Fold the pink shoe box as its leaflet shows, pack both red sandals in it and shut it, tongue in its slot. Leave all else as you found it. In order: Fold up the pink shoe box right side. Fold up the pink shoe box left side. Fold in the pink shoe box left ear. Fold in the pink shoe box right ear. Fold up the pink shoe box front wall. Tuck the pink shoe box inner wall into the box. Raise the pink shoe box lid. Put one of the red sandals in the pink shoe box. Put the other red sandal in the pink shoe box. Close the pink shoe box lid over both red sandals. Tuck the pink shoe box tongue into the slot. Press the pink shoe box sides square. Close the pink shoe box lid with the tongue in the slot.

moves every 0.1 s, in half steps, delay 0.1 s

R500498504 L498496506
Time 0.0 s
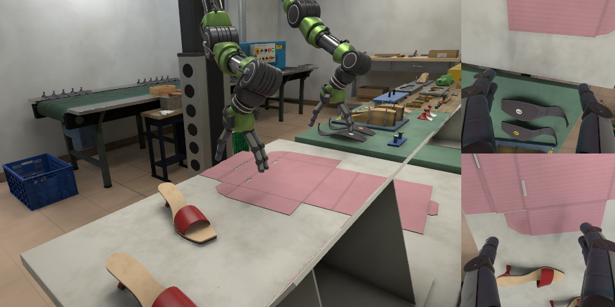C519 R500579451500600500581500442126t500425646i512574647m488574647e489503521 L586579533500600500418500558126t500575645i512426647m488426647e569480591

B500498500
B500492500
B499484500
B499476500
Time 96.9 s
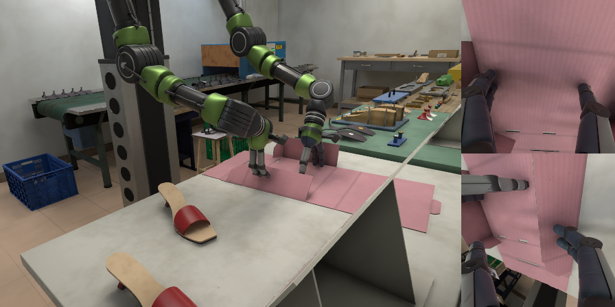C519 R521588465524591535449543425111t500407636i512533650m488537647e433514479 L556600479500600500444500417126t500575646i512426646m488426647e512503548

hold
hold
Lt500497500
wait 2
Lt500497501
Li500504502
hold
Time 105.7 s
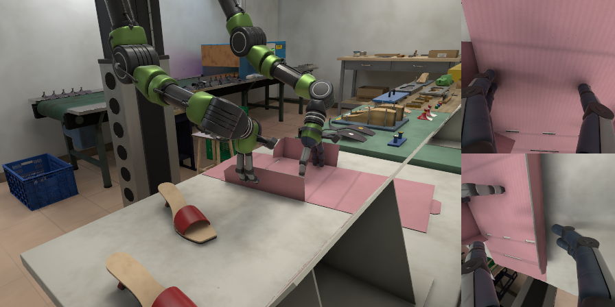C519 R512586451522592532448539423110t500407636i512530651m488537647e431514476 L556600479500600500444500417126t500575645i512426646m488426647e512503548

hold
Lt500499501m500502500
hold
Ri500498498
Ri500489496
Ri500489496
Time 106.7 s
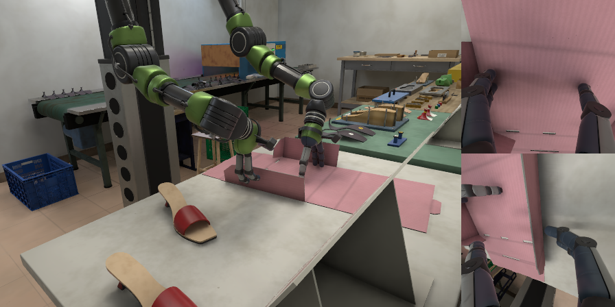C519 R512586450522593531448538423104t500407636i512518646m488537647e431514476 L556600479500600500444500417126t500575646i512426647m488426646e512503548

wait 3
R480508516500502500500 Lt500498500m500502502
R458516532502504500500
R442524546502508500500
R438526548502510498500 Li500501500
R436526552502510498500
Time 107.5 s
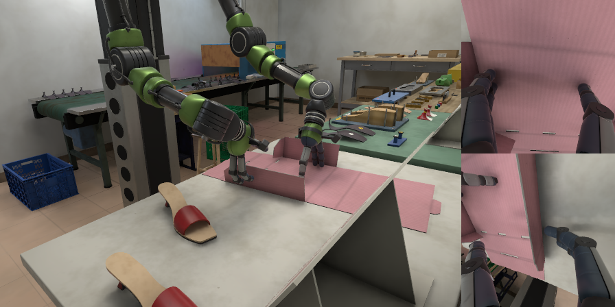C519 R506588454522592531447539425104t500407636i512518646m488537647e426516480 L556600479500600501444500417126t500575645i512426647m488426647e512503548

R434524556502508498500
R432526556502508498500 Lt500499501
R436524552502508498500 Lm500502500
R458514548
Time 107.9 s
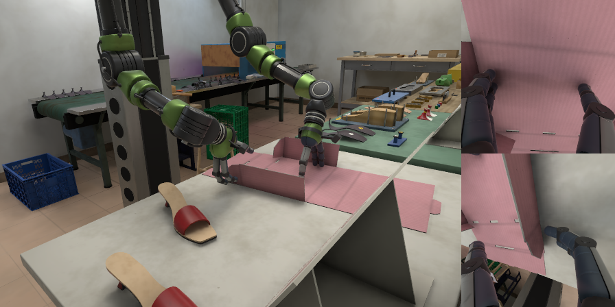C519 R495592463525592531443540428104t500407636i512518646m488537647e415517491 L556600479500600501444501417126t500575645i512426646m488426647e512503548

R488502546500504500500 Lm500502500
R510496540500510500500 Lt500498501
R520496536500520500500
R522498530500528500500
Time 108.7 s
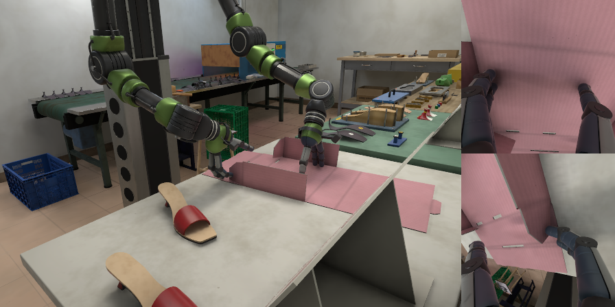C519 R495594475531592525430540441105t500407636i512520647m488537647e403517500 L556600479500600500444500417126t500575645i512426646m488426646e512503548

R538500514500530498500i500489498 Li500501501
R542500508500530498500i500485497
R544500504500530498500i500482494
R540496498500530498500i500486494 Lt500501500
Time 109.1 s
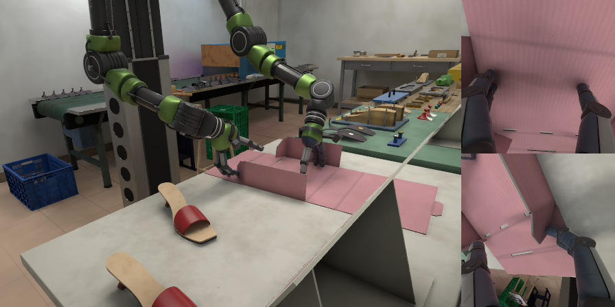C519 R501594477535592520420540455103t500407636i512517647m488537647e400516501 L557600479500600500444500417126t500573646i512425646m488426646e512503548

R536496494500530498500i500492495
R532496488500530498500i500502498 Lm500503502
R532496484500532498500i500513502 Lt500501499
R530498480500536494500i500520505
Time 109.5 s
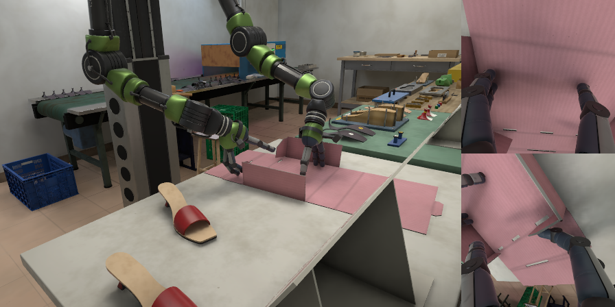C519 R509593476538591513413540472099t500407636i512509642m488537647e400516499 L557599479500600500444500417126t500574646i512426647m488426647e512503548

R528498478500540492500i500524506 Lt500502499i500501500
R522498478500540490500i500520504
R518498478500536492500i500511503
R512500480500528492500i500495502 Lm500502500
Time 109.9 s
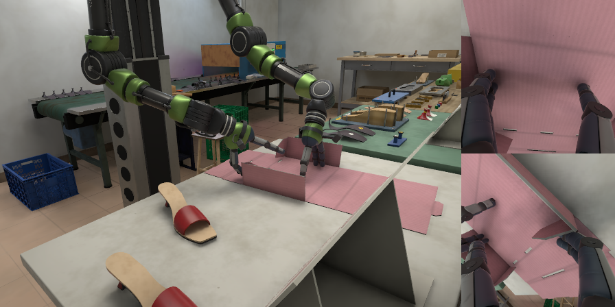C519 R514593472544590504411544492111t500407636i512533648m488537647e399516498 L557599479500600500444500417126t500575646i512426647m488426647e512503548

R510500482500520494500
R506500484500512496500
R506498488
hold
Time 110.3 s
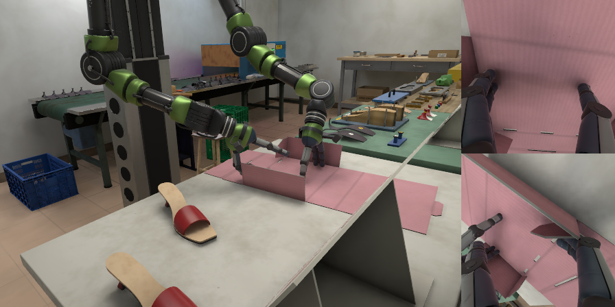C519 R515593469547588499412547503109t500407636i512529650m488537647e400516498 L557600479500600500444500417126t500575646i512426647m488426647e512503548

R502500496
R500500498
Ri500497501
Lt500502499
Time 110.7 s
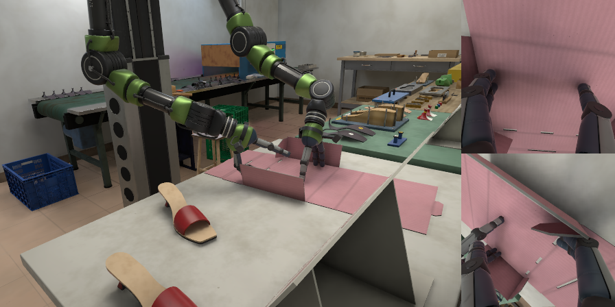C519 R516593468547588499412547503109t500407636i512528650m488537647e400517498 L557600479500600500444500417126t500575646i512426646m488426646e512503548

Lm500501501
hold
Ri500497501
Li500501501
hold
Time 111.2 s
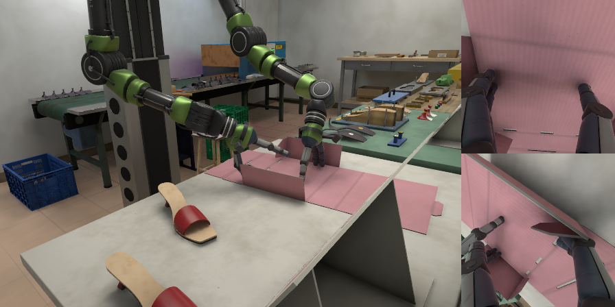C519 R516593468547588499412547503108t500407636i512526652m488537647e400517498 L557600479500600500444500417126t500575645i512426646m488426647e512503548

hold
Ri500498501
Ri500497501
Lt500501499
hold
Li500501500
Ri500498501 Lt500501500m500502500
Ri500497501 Lt500500501
hold
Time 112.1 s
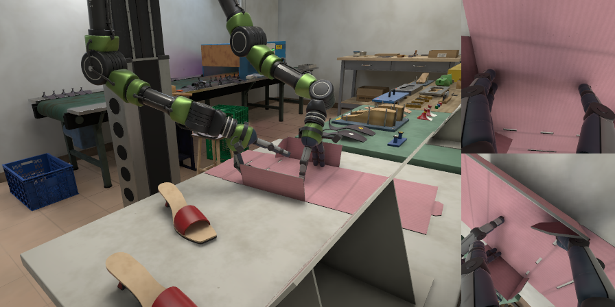C519 R516593468547588499412547503107t500407636i512524654m488537647e400517498 L556600479501600500444501417126t500576645i512426647m488426647e512503547

hold
hold
Ri500498500
Ri500497501 Lm500501501
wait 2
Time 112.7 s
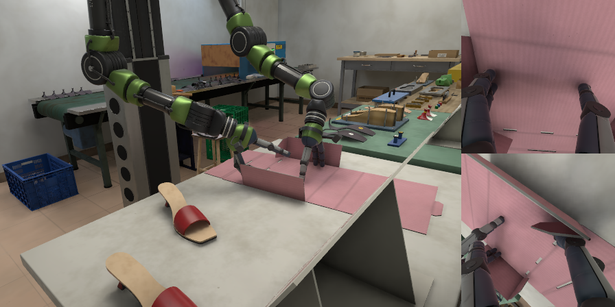C519 R516593468547588499412547503106t500407636i512522656m488537647e400517498 L556600479500600500444500417126t500576646i512426646m488426646e512503548

Lt500499500
Ri500498500
Ri500497500 Li500502501
Lm500502501
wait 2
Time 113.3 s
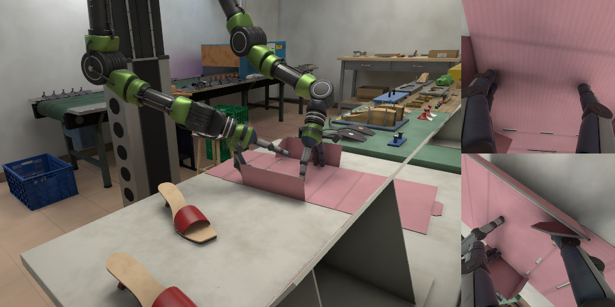C519 R516593468547588499412547503105t500407636i512520656m488537647e400517498 L556600479500600500444500417126t500575645i512426646m488426647e512503548

Ri500498500
Ri500497500
hold
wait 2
Ri500498500
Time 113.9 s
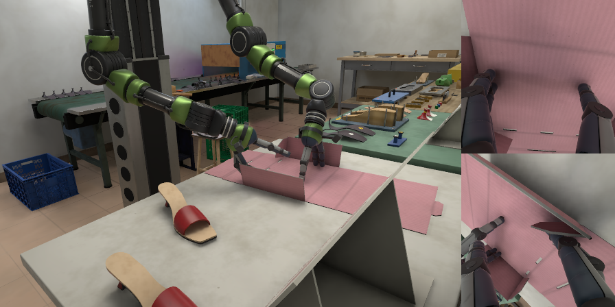C519 R516593468547588499412547503103t500407636i512517656m488537647e400517498 L556600479500600500444500417126t500575645i512426647m488426647e512503548

Ri500498500
Ri500497500
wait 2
Ri500498500
Ri500498500
Ri500497500 Li500503501
Lm500503501
hold
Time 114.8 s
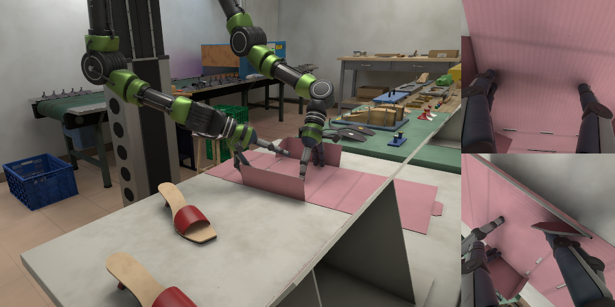C519 R516593468547588499412547503102t500407636i512515657m488537647e400517498 L556600479500600500444500417126t500575645i512426647m488426647e512503548

hold
Ri500498500
Ri500498500 Lt500499500
Ri500498500
Ri500498500
Ri500498500
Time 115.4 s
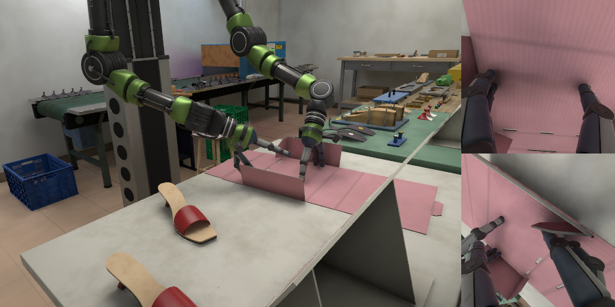C519 R516593468547588499412547503101t500407636i512512657m488537647e400517498 L556600479500600500444500417126t500575645i512426647m488426647e512503548

Ri500497500
Ri500497499
Ri500497499 Lt500499501
Ri500497500
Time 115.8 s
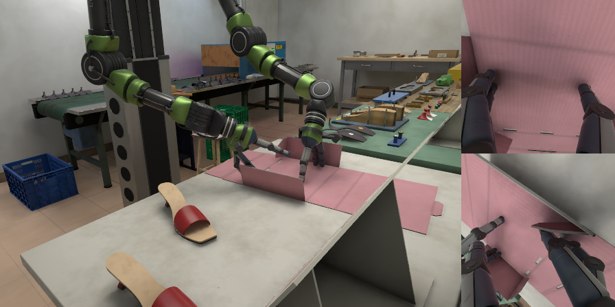C519 R516593468547588499412547503099t500407636i512508656m488537647e400517498 L556600479500600500444501417126t500575645i512426647m488426647e512503548

hold
Ri500501500
Ri500501500
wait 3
Lm500502501
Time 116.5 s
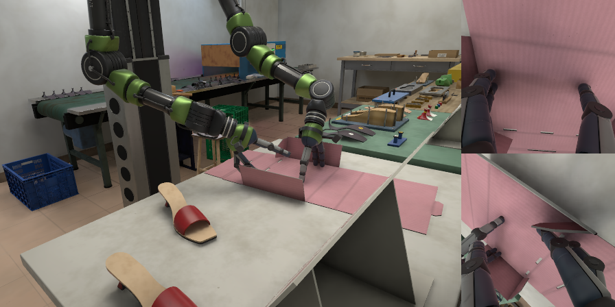C519 R516593468547588499412547503098t500407636i512506655m488537647e400517498 L556600479500600500444500417126t500575646i512426647m488426646e512503548

Lt500498501
hold
Li500502501
Lm500502500
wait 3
Lm500502501
hold
hold
Lt500499500
hold
hold
Lm500502502
hold
hold
Li500503501m500503501
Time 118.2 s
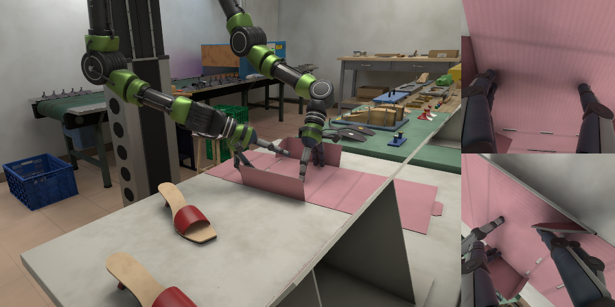C519 R516593468547588499412547503098t500407636i512506655m488537647e400517498 L556600479500600500444500417126t500575645i512426647m488426647e512503548

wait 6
Lt500498501
R502498510500496504500
R506496524500490512500 Lm500503500
R502496534500480514500
R490496538498472510500
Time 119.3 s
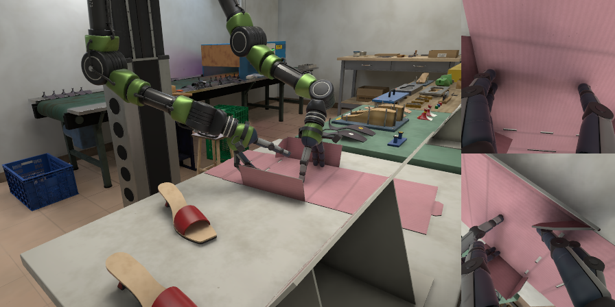C519 R516593470544590500410544500098t500407636i512506655m488537647e401517497 L556600479500600500444500417126t500575645i512426647m488426646e512503548

R474498538500464504500
R464500536500460502500
R460500530500458500500 Lm500502502
R458500522500458500500
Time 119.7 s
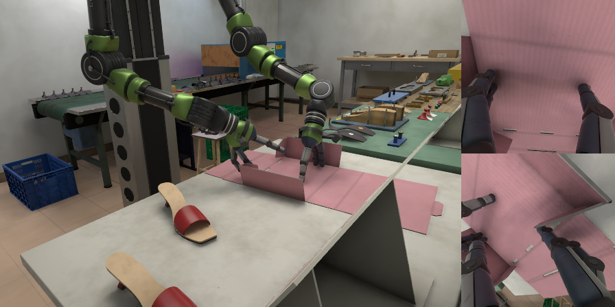C519 R513593476540591507410541484098t500407636i512506655m488537647e400516498 L556600479500600500444500417126t500575645i512426647m488426646e512503548

R456500516502458500500
R458498510502460500500 Lt500498501
R466498506500466500500 Lm500503501
R478498502
